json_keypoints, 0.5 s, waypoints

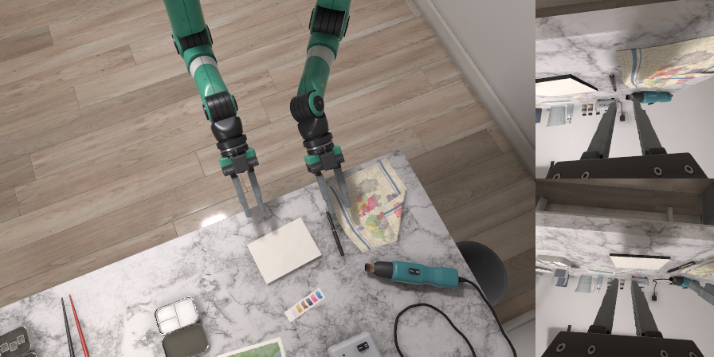R 454 -202 84, 86 -1 -50, 0 100 -1, 22. L 511 -11 65, 88 2 -48, -2 100 0, 30. Base. Camera 699 -261 989, -32 12 -94, 36 93 0
{"right": {"points": [350.3, -201.3, 144.3, 454.0, -223.3, 84.2, 454.1, -181.0, 83.8]}, "left": {"points": [405.9, -13.0, 122.3, 510.6, 14.3, 64.7, 511.6, -35.8, 64.5]}, "base": [0.0, 0.0, 0.000]}

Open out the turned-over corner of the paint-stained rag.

{"right": {"points": [350.2, -200.0, 144.1, 453.9, -222.1, 84.0, 454.1, -179.8, 83.6]}, "left": {"points": [405.8, -11.7, 122.3, 510.5, 15.4, 64.7, 511.4, -34.6, 64.5]}, "base": [-3.4, 95.2, 0.030]}
